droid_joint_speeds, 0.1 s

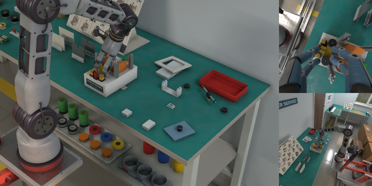R joints 10 4 117 20 73 -40, 689 18 120, -13 35 -93, 93 37 1, 30, tips 18 -23 147, 18 23 147, -18 23 146, -18 -23 147. Torso joints 156. Base. Camera -389 -1053 1100, 62 51 -59, 64 -76 2

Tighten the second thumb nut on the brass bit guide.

[-0.08, 0.10, -0.11, -0.16, 0.17, -0.49, 0.76, 0.000, 0.000, 0.000, 0.000, 0.000, 0.000, 0.000, 0.000, 0.000, 0.000, 0.000, 0.000, 0.000, 0.000, 0.000, 0.00]
